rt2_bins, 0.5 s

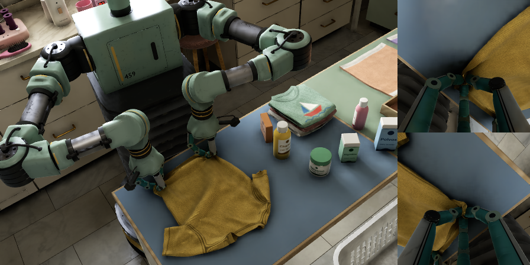R 408 -108 839, 2 7 -100, -97 -23 -4, 2, tips 0 -10 144, 7 4 143, -7 4 143. L 371 68 839, 4 -7 -100, 100 6 3, 3, tips 0 12 144, 8 -4 142, -8 -4 143. Base. Camera 1124 -199 1704, -68 23 -70, 43 89 -12

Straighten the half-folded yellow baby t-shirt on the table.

0 128 127 146 133 128 98 243 128 129 128 128 128 128 128 128 128 128 129 146 124 129 169 251 128 128 128 128 128 128 128 128 128 128 128 128
